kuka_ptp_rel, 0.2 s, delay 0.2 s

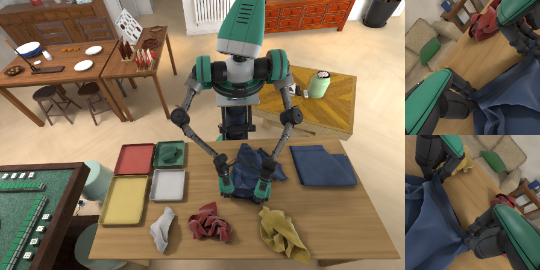R joints 66 32 -82 78 42 -49 45, 606 -96 32, 1 0 -100, 97 24 1, 0, tips 17 39 123, 21 54 127, 3 48 126, -13 47 122, -27 49 109. L joints 54 15 -54 63 36 -54 16, 635 51 33, 0 0 -100, -92 38 0, 0, tips 14 -45 124, 23 -56 127, 6 -45 123, -13 -47 121, -28 -49 109. Torso joints 285. Base. Camera 1022 -144 1108, -61 -8 -79, -1 100 -9

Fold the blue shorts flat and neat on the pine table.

R: PTP_REL {A1 -0.10, A2 -0.09, A3 -0.02, A4 -0.15, A5 -0.08, A6 0.11, A7 0.02}
R: GRIP(0.1)
